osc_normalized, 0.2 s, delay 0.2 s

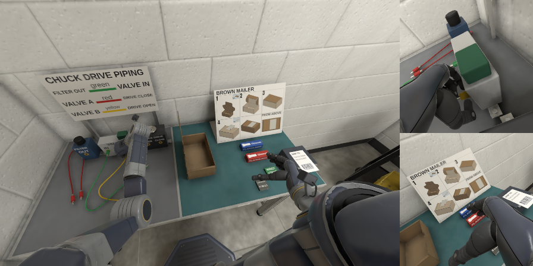R 313 -289 212, 64 47 -61, 60 -80 1, 96, tips 15 -12 123, 21 106 124, 4 106 125, -13 107 122, -28 104 102. L 619 268 42, 26 4 -97, 3 -100 -4, 12, tips 17 -28 106, 17 -65 108, 6 -45 64, -10 -42 57, -22 -41 52. Base. Camera 110 -16 674, 65 -14 -74, -20 -98 0

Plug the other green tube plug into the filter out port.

[0.000, 0.000, 0.000, 0.000, 0.000, 0.000, -1.00, 0.000, 0.000, 0.000, 0.000, 0.000, 0.000, 0.000, 0.000, 0.000, 0.000, 0.000, 0.000, 0.000, 0.000, 0.000, -0.087, -0.046, 0.075, -0.007, -0.029, -0.157, 0.68, 0.000, 0.000, 0.000, 0.000, 0.000, 0.000, 0.000, -0.002, 0.020, 0.000, 0.000, 0.000, 0.000, -0.007, -0.002, 0.000, 0.000, 0.000]
